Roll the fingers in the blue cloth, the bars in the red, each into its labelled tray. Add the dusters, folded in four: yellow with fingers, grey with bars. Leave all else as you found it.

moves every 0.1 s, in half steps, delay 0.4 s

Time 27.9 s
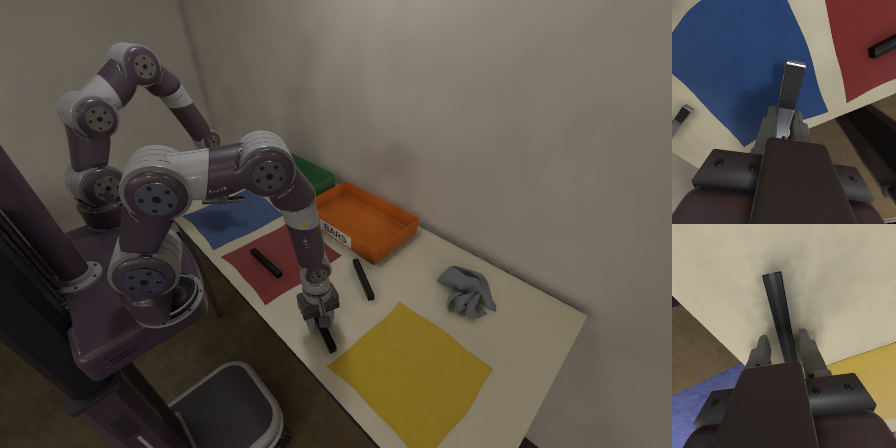C539 R486688375500600500591500541044e470563369 L396661487500600500507500400021e377542459

R498498499500500500490
hold
hold
R498500499500500500490
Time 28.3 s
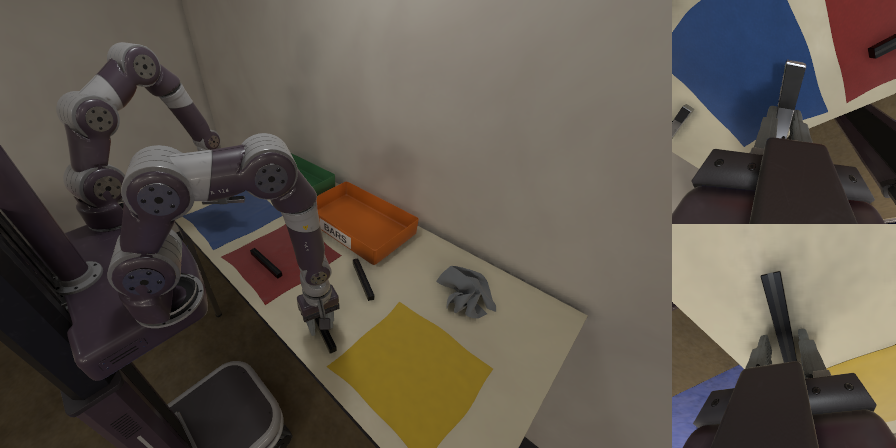C539 R486690374500600500591500541040e470564369 L396661487500600500507500400021e377542459

hold
hold
hold
R499498498500500500480
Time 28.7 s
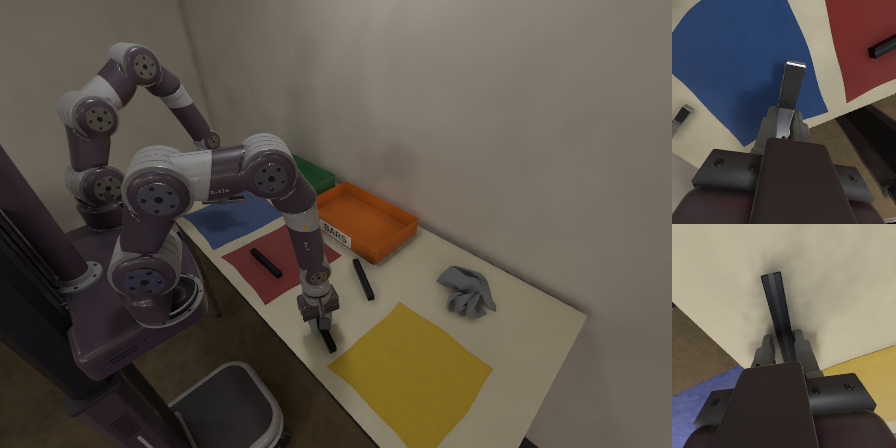C539 R486689375500600500591500541020e470564369 L396661487500600500507500400021e377542459

hold
hold
hold
hold
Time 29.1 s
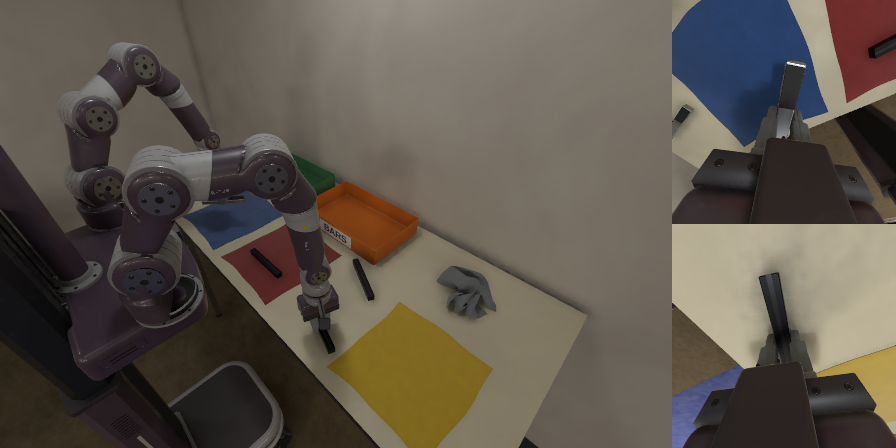C539 R486690375500600500591500541019e470565369 L396661487500600500507500400021e377542459

hold
R499480502
R499464504
R497460503
R494466507
R490470516500496500500
R486474529500492500500
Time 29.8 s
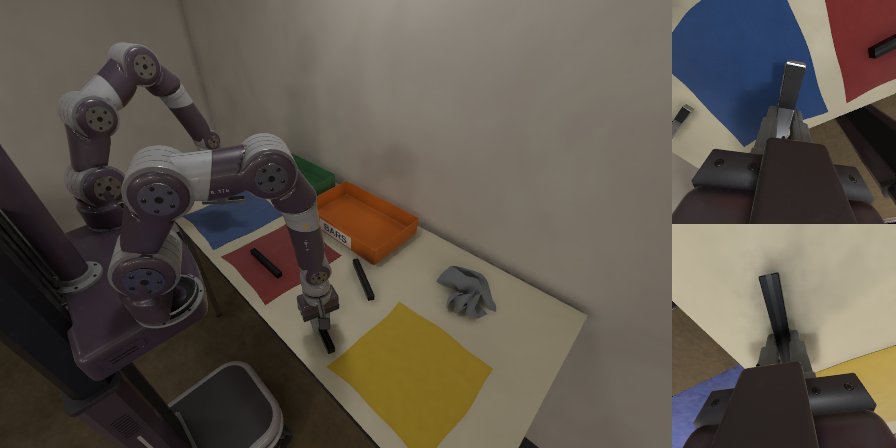C539 R486688375500600500591500541019e469563369 L396661487500600500507500400021e377542459

R477478548500488500500
R470478564500488500500
R461480576501490502500
R456484586501490502500
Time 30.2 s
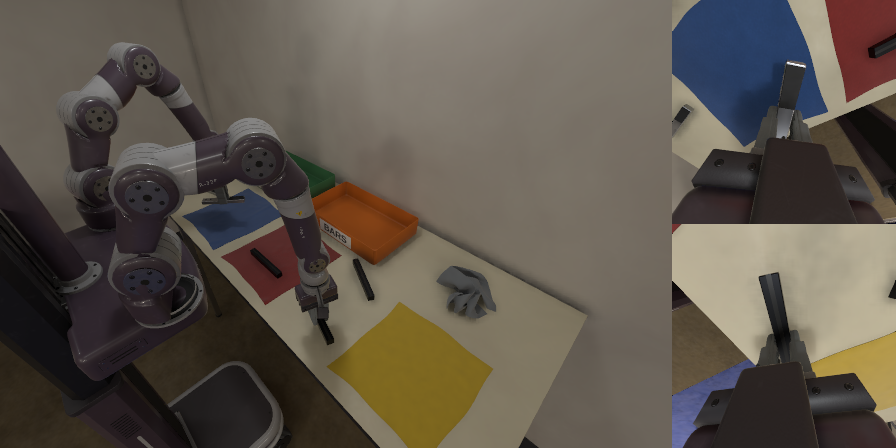C539 R485681377501600500591499542019e465557369 L396661487500600500507500400021e377542459

R451486588502488501500
R451488590502488501500
R452490585502490501500
R454494579501490502500
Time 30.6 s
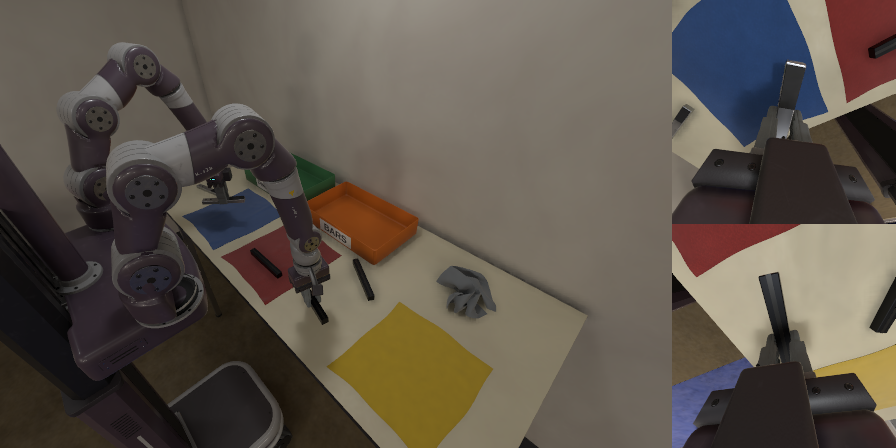C539 R478677391500600499587500550019e457553380 L396661487500600500507500400021e377542459

R453496574501490502500
R452498572502492501500
R448504569502492501500
R448508569502492501500
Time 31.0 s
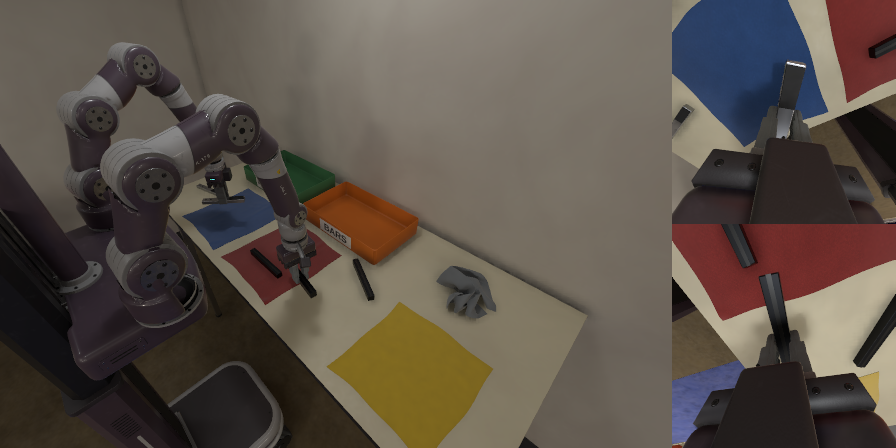C539 R469675408501600499583500556019e450553388 L396661487500600500507500400021e377542459

R449512567501492502500
R451514566503492503500
R455514558504492501500
R462514550502492501500
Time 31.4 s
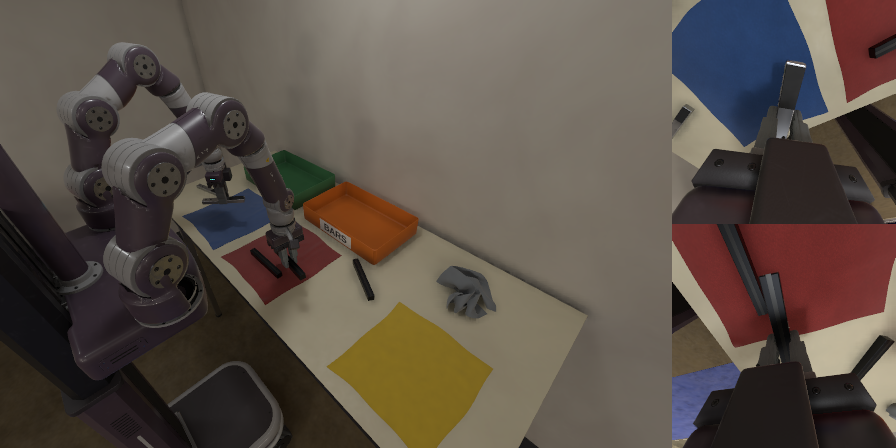C539 R459675423501600499579500561019e443555397 L396661487500600500507500400021e377542459

R470514535502494501500
R479516523502494501500
R490522514
R497526505
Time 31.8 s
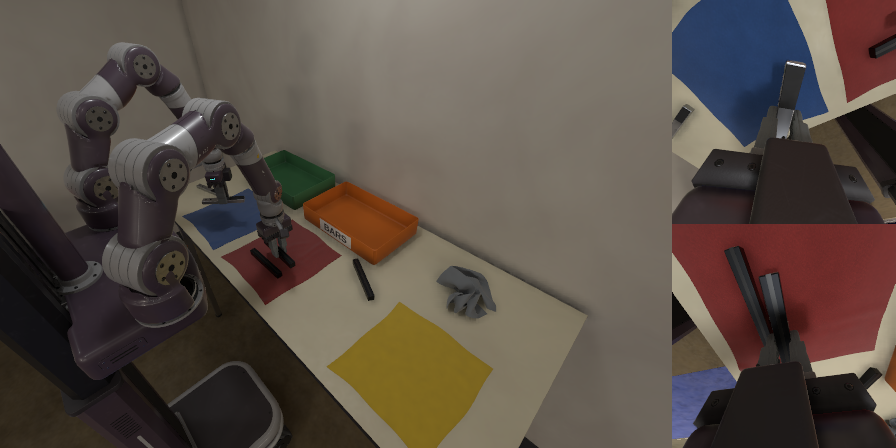C539 R448678438501600500575500566019e435561406 L396661487500600500507500400021e377542459

R500526500
R501520498
R501510498
hold
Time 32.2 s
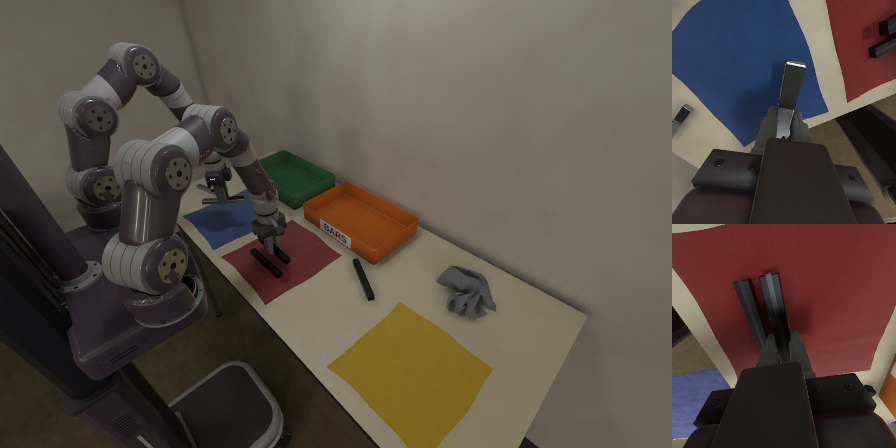C539 R445682443500600500573500569019e434564409 L396661487500600500507500400021e377542459

hold
hold
hold
hold
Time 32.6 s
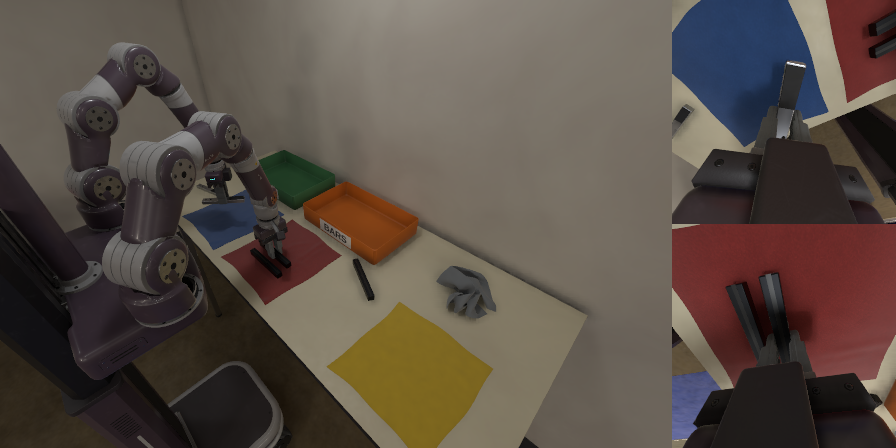C539 R445686443500600500573500569019e434568411 L396661487500600500507500400021e377542459

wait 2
R499506498
R499512498
R501512498
R501508498500498500504
R501504498
R501500498500500500514
R501498498500500500508
